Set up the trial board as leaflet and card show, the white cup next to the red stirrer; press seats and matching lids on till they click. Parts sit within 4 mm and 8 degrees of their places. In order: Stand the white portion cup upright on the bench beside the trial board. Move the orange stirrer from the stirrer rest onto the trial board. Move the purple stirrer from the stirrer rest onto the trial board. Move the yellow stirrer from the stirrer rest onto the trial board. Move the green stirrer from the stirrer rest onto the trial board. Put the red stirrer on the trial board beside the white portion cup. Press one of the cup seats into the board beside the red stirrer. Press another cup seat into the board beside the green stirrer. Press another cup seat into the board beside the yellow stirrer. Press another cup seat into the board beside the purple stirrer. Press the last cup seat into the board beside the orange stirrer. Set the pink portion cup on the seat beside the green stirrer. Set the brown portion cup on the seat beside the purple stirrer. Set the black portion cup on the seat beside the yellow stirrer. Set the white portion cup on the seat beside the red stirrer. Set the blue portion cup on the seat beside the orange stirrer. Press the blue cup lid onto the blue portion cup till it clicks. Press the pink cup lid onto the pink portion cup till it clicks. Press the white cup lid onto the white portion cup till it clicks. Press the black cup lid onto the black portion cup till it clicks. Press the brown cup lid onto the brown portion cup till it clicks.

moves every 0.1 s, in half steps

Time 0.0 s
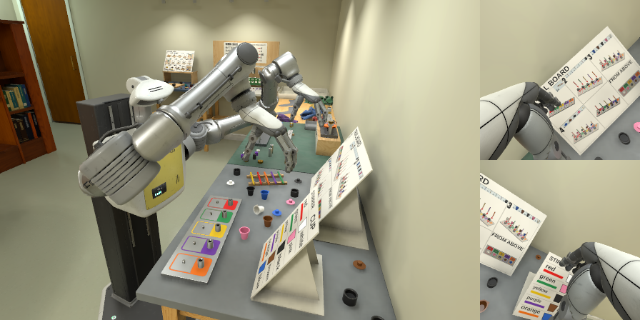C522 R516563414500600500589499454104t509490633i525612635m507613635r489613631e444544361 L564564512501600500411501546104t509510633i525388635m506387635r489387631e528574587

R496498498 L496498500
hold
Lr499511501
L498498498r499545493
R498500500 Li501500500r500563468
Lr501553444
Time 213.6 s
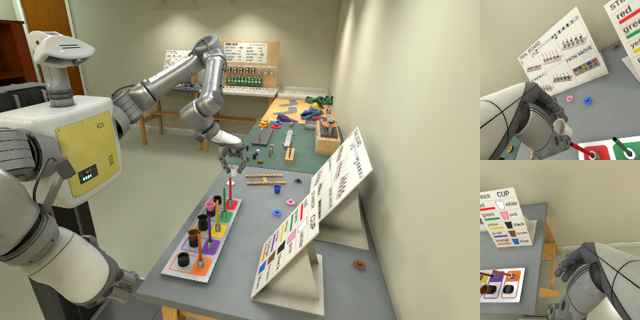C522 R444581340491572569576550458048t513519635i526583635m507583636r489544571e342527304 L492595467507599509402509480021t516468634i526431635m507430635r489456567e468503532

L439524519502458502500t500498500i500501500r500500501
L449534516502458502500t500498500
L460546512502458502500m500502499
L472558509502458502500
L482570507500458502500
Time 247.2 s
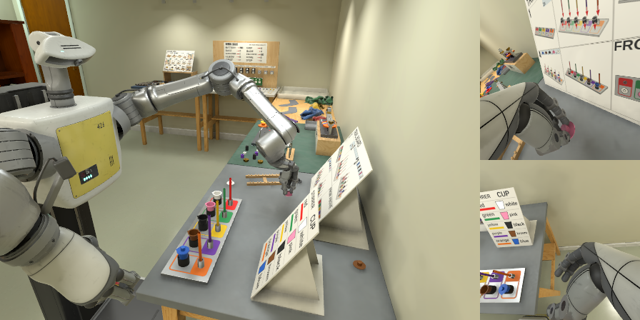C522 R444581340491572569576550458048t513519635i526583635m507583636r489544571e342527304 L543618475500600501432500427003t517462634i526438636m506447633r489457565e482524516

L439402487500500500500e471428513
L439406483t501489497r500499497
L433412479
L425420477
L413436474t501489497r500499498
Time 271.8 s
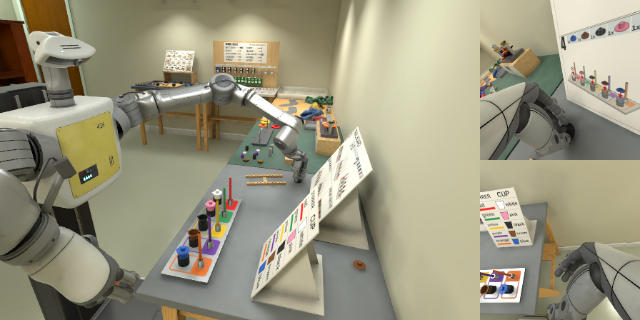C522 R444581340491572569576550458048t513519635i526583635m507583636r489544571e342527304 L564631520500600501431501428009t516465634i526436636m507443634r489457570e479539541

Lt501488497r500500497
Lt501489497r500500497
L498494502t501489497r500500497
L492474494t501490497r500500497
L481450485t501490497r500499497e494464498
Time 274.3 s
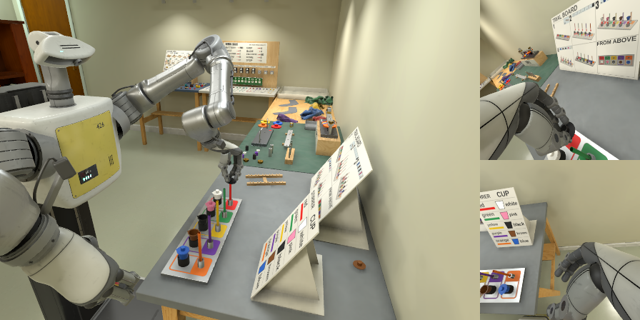C522 R444581340491572569576550458048t513519635i526583635m507583636r489544571e342527304 L489595450501600501431501428006t516463634i527435636m507446633r489454561e473504506

L411516428e496506404
L417530432e498518404
L434556449e502536414
L454578466e509550428
L473578485
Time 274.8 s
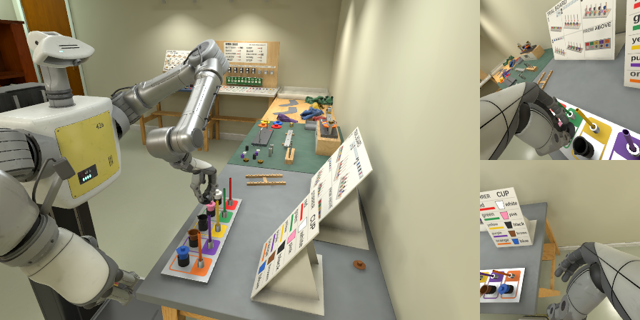C522 R444581339491572569576550458048t513519635i526583635m507583636r489544571e342527304 L471606435500600502431501428006t516463634i527435636m507446633r489454561e473509483

L488560495
L494532502
hold
L498498502
hold
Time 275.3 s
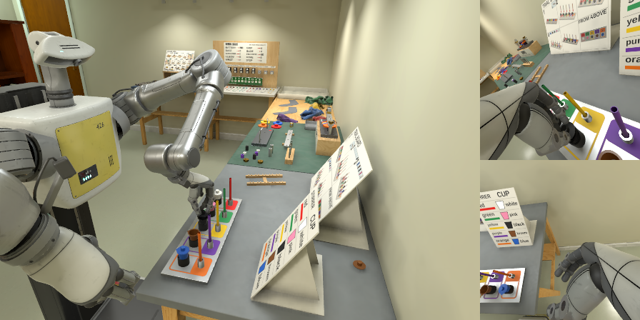C522 R444581340491572569576550458048t513519635i526583635m507583636r489544571e342527304 L469615434500600501431501428006t516463634i527435636m507446633r489454561e474515479

hold
L496502504496500494500
L492504504493500488500
L492504504
hold
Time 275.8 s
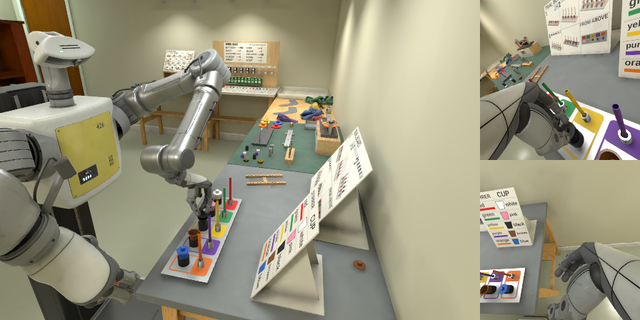C522 R444581340491572569576550458048t513519635i526583635m507583636r489544571e342527304 L469615434505600498431502428006t516463634i527435636m507446633r489454561e473514477

hold
hold
hold
hold
L498498504500498498500
hold
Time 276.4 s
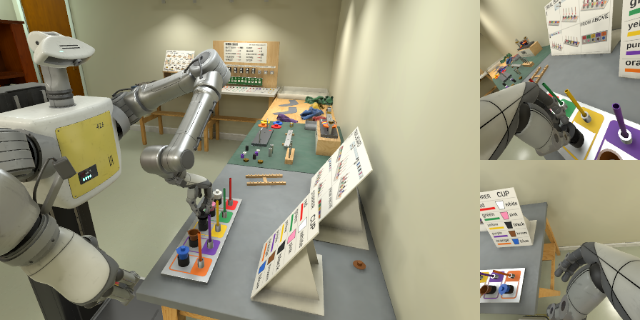C522 R444581340491572569576550458048t513519635i526583635m507583636r489544571e342527304 L469616434505600498431503427006t516463634i527435636m507446633r489454561e473514477

hold
hold
L498504502502500500500
L498508502
L498510502
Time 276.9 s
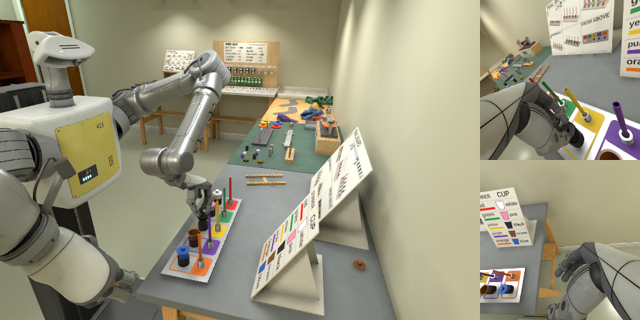C522 R444581340491572569576550458048t513519635i526583635m507583636r489544571e342527304 L469617434506600500432504427006t516463634i527435636m507446633r489454561e473515476

L498510502
L498510502
L498510502
hold
hold
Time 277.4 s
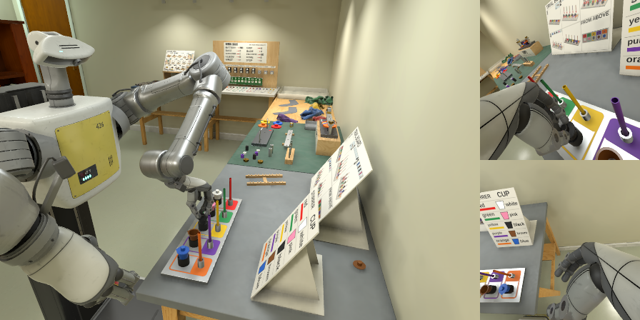C522 R444581340491572569576550458048t513519635i526583635m507583636r489544571e342527304 L468618434506600499432504427005t517461634i527434636m507446633r489454561e474517475

L498500502
L498496502
L500490502
L500488502
L498490502
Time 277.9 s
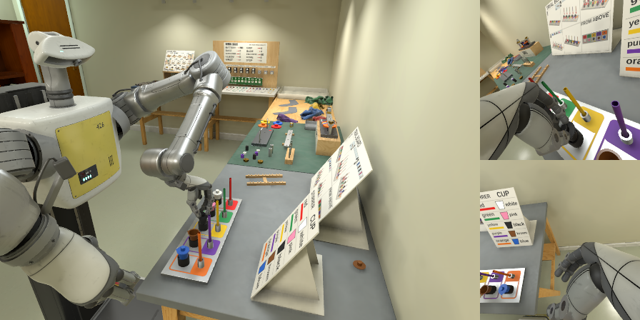C522 R444581340491572569576550458048t513519635i526583635m507583636r489544571e342527304 L469617434506600500432504427005t517462634i527434636m507446633r489454561e474516476

hold
hold
hold
L500504504498492502500
L500508506496484504500
L500508504498486504500
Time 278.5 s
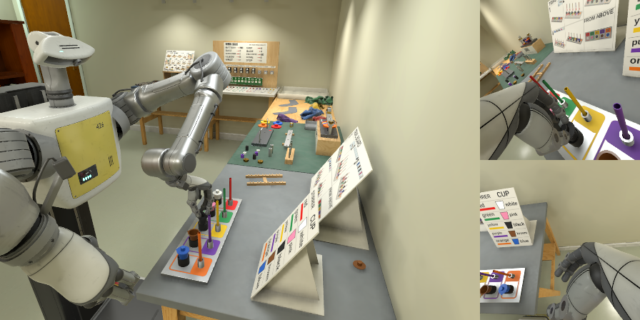C522 R444581340491572569576550458048t513519635i526583635m507583636r489544571e342527304 L469618434504600499436502424005t517462634i527434636m507446633r489454561e474517477

hold
hold
hold
Rt501506500i500496500m500496500 Lt500493498i498508498m500498501r500499500
Rt501508500i500493500m500492500 Lt500499499i498502498m500492501r500501504
